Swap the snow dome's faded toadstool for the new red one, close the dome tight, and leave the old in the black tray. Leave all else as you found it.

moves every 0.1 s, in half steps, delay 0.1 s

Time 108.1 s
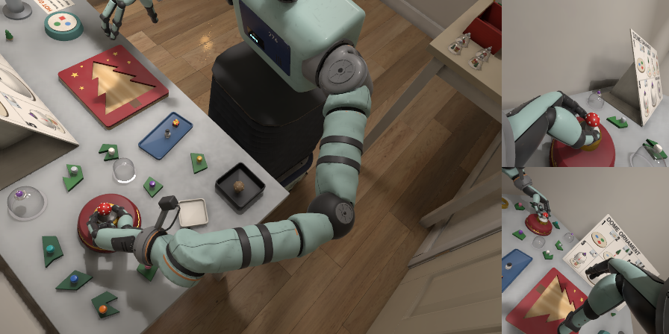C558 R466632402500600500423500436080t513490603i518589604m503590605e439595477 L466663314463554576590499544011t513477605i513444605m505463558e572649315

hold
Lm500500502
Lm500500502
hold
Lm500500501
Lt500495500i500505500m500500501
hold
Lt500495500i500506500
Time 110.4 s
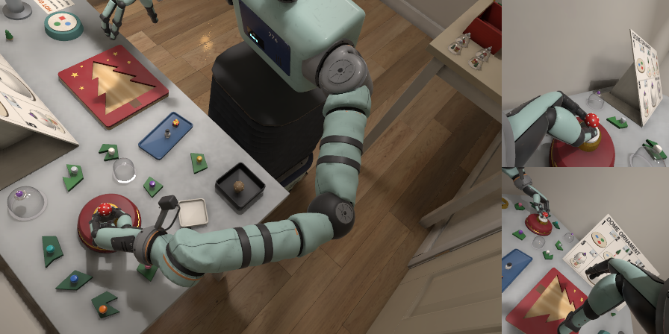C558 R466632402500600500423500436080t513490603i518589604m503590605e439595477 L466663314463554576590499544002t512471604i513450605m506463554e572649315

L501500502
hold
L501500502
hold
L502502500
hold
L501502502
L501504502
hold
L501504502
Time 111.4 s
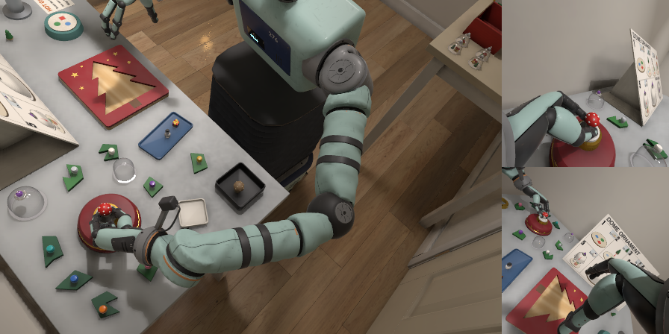C558 R466632402500600500423500436080t513490603i518589604m503590605e439595477 L466663314463554576590499544002t514471604i513450605m506463554e572649315

L501506502
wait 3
L501504502
L501502502
L501498502
L501496502
L501496502
L501494502
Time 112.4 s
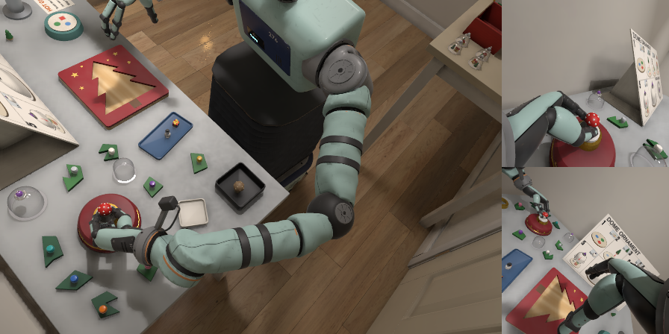C558 R465632402500600500423500436080t513490603i518589604m503590605e439595477 L466663314463554576590499544002t513471604i513450605m506463554e572649315

hold
hold
hold
hold
hold
Lt500492498i501509497
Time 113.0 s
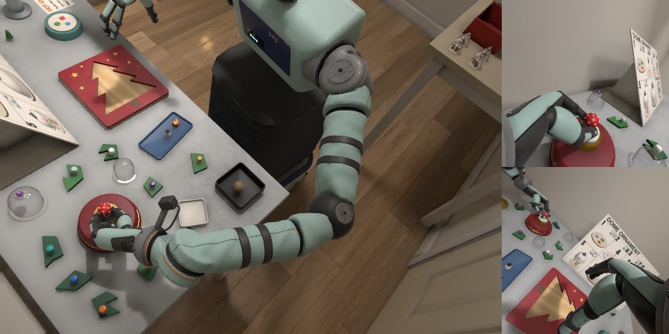C558 R466632402500600500423500436080t513490603i518589604m503590605e439595477 L466663314463554576590499544002t513471604i513450605m506463554e572649315

Lt501500500i500501500
Lt500501500i500499500
Lt500501500i500498500
Lt500501500i500498500
Lt500502500i500498500
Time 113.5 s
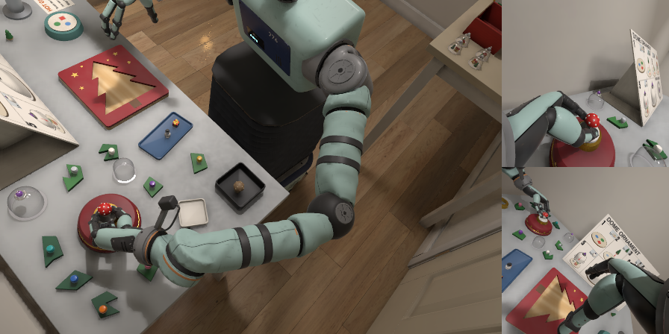C558 R466632402500600500423500436080t513490603i518589604m503590605e439595477 L466663314463554576590499544005t513473604i513448606m506463554e572649315

Lt500509500i500492500m500500502
Lt500514500i500487500m500500504
Lm500500505
Lm500500505
Lm500500504
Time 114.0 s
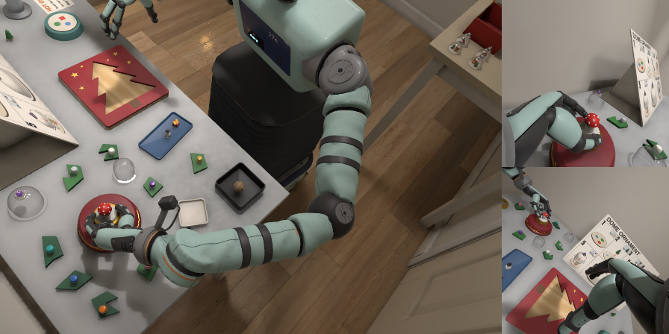C558 R466632402500600500423500436080t513490603i518589604m503590605e439595477 L466663314463554576590499544023t513485604i513436606m506463557e572649315

Lm500501503
hold
hold
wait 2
L505486495498500500500
L509476488496500499500
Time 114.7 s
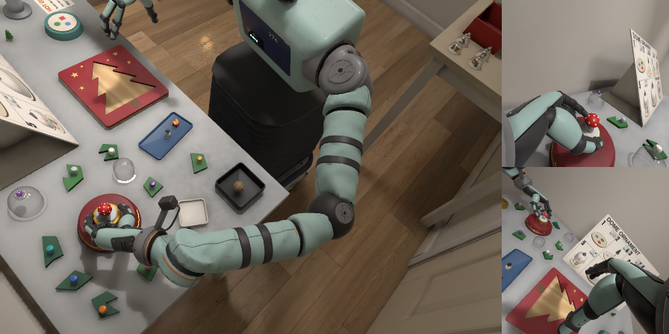C558 R466632402500600500423500436080t513490603i518589604m503590605e439595477 L467663313464554576590498544026t513488604i513434606m506464562e572649315

L510474486496500501500
L509476488494500501500
L505472495487502495500
L501466504481506491500
L500464508480508491500
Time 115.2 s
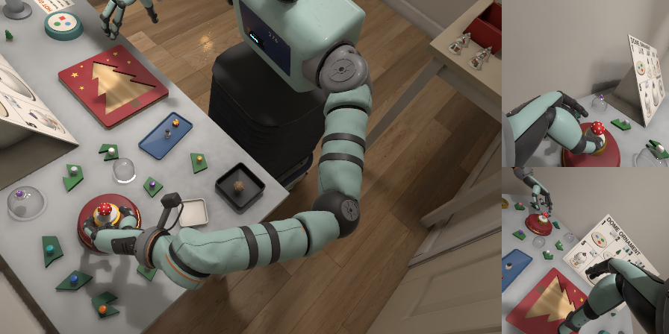C558 R466632401500600500423500436080t513490603i518589604m503590605e439595477 L468656310466561571590500543026t513488604i513434606m506464562e572644314

L500466510478506491500
L499476522475506492500
L498490534473508492500
L498494541474508490500
L498494543474508490500
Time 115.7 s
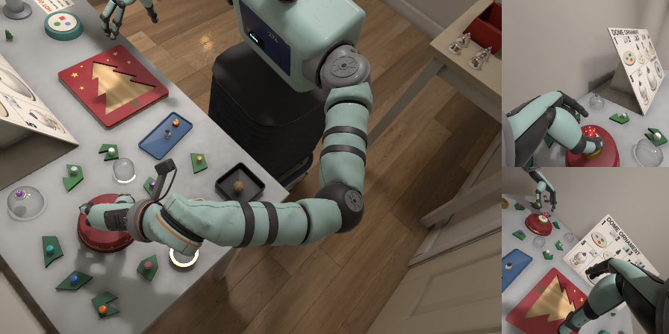C558 R466632402500600500423500436080t513490603i518589604m503590605e439595477 L468652315477579557593501536026t513488604i513434606m506464562e570636313

L496496542473508492500
L497496540473508492500
L498496541473508492500
L498496543473508492500
L498502543475508492500
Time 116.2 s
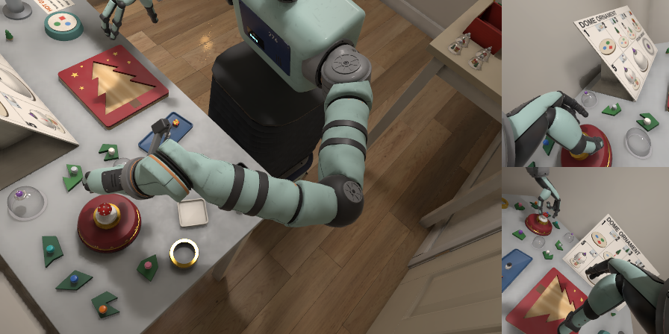C558 R466632402500600500423500436080t513490603i518589604m503590605e439595477 L467652326488593536596501529026t513488604i513434606m506464562e567630314

L500510543479506495500
L503514540479506495500
L503514538479506495500
L503516540479506495500
L505518540479506495500
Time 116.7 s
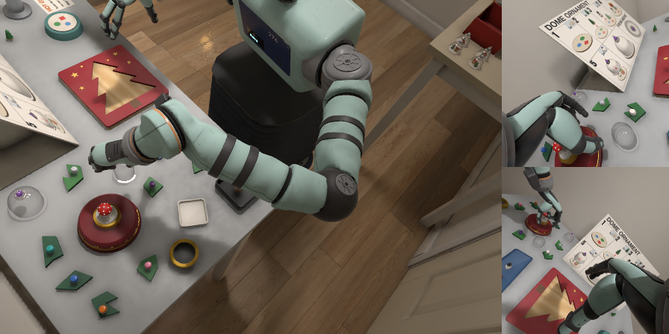C558 R465632402500600500423500436080t513490603i518589604m503590605e439595477 L467657336495599515597502523026t513488604i513434606m506464562e563627315

L503516540479506495500
L502514535481504495500
L503508523488502497500
L502500509496502499500
hold
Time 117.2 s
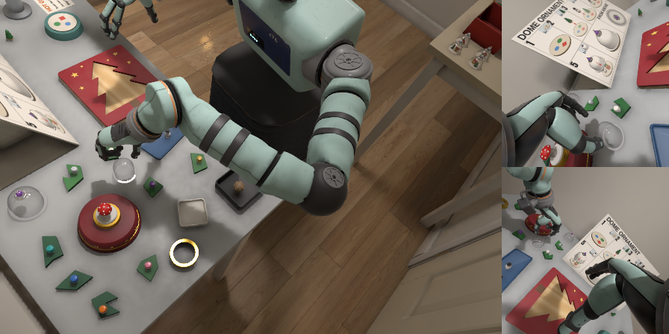C558 R465632402500600500423500436080t513490603i518589604m503590605e439595477 L468661344499600500598501519026t513488604i513434606m506464562e558626316

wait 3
Lt500501500i500499500m499500501
Lt500506501i501493501m499499510
Lt500514501i502487501m498491527
Lt500518500i504482499m498466539
Lt500516498i504485498m499450531
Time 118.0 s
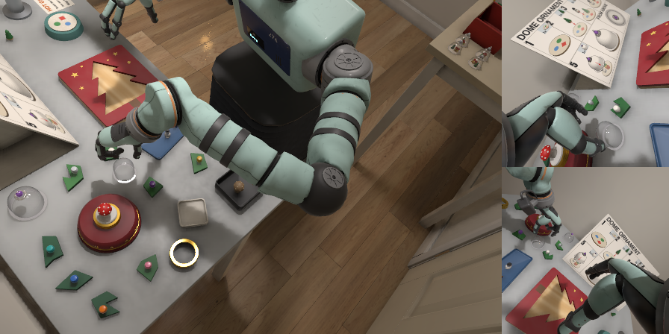C558 R465632402500600500423500436080t513490603i518589604m503590605e439595477 L468661343499600500598501519043t513497605i514423607m504460582e558626316

Lt500510498m500457514
Lm501479501
Lm500491499
hold
L503504503t500495501i500505500m500507500
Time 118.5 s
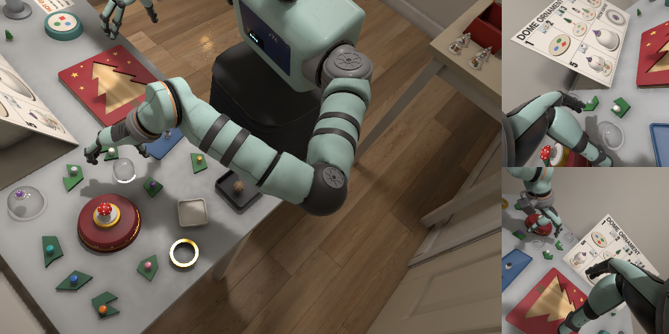C558 R465632402500600500423500436080t513490603i518589604m503590605e439595477 L468661343499600500598501519080t513510603i518413605m504413605e558626316

L503514503t500489501i500511500m500513500
L501520502t500487501i500510500m500512500
L502522500t500492500i500506498m500505500e498510500
L504524501t500496500i500500499m500504500
L504524501t500498500i501500500m500502500
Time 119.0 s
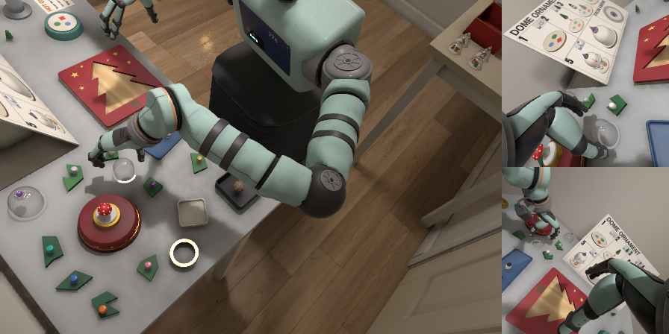C558 R465632402500600500423500436080t513490603i518589604m503590605e439595477 L468667344499600500598501519060t513497605i517425605m503424605e558628316

L502524500t500492500i500505500m500504500
L501524502t500498500i500502500m500501500
L501520502t500493500i500505500m500503500
L500512500t500502500i500499500m500499500
L502506500m500499500
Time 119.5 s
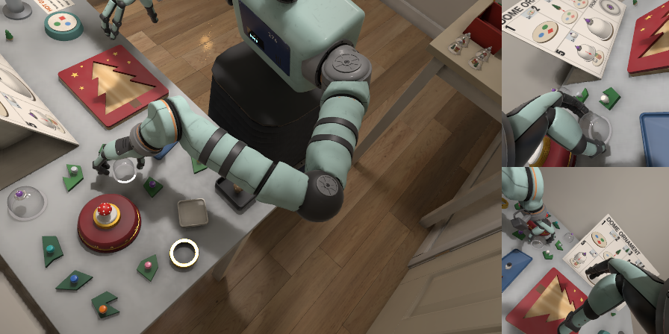C558 R465632402500600500423500436080t513490603i518589604m503590605e439595477 L468673344499600500598501519052t513492605i518428605m503427605e558632316

L503504503m500499500
L501502502
hold
hold
hold
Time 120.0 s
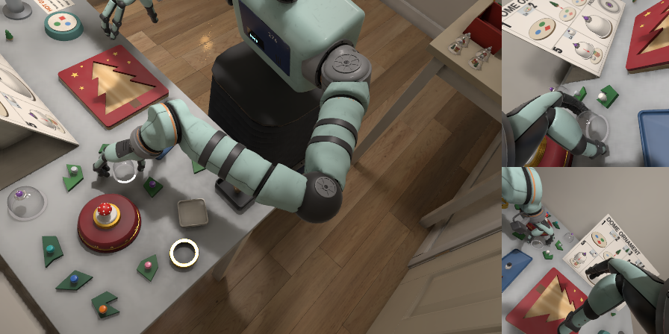C558 R465632402500600500423500436080t513490603i518589604m503590605e439595477 L468675344499600500598501519055t513494605i518427605m503426605e558633316

Lt500495500i500506500m500506500
Lt500489500i500512500m500511500
Lt500488500i500512500m500512500
Lt500499500i500501500m500501500
Lt500496499i500502499m500499499
Lt501491498i500506499m500500499
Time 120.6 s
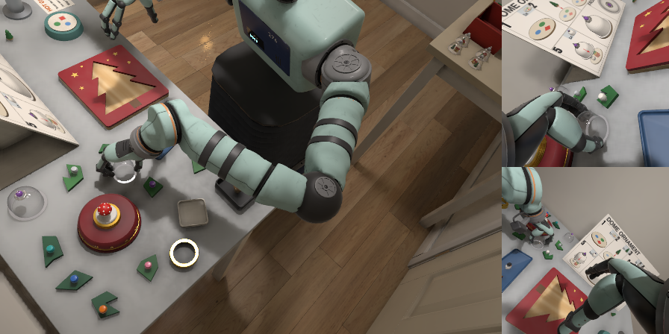C558 R465632402500600500423500436080t513490603i518589604m503590605e439595477 L468675344499600500598501519039t513487605i518435605m503435605e558633316

Lt501489498i500507499m500503499
Lt501489498i500509499m500504500
Li499510499m500504500
Lt500489499m500504500
hold
Lt501488498
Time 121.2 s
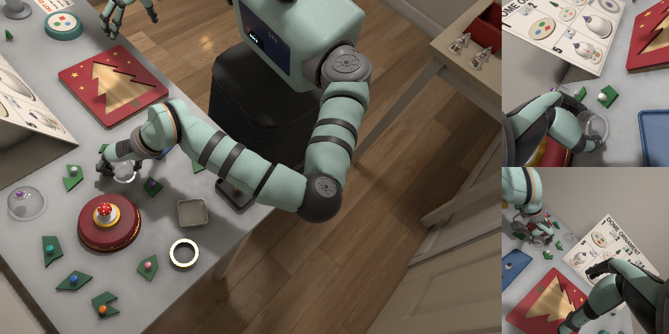C558 R465632402500600500423500436080t513490603i518589604m503590605e439595477 L468675344499600500598501519036t513485604i518436605m503437605e558633316

hold
hold
L502492500
L502486500
L501476502
L501468502
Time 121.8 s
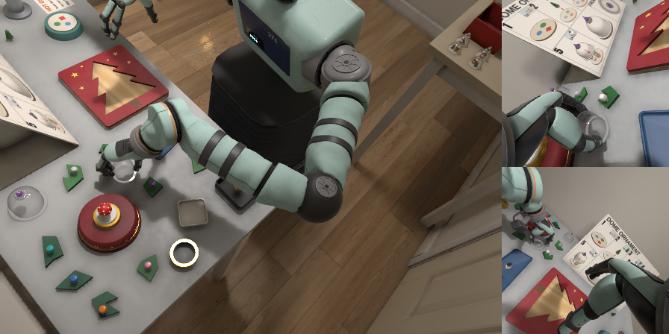C558 R465632402500600500423500436080t513490603i518589604m503590605e439595477 L468674344499600500598501519036t513485604i518437606m503437605e558632316

L501466502
L502466500
L502466500
L504468501
L503468495
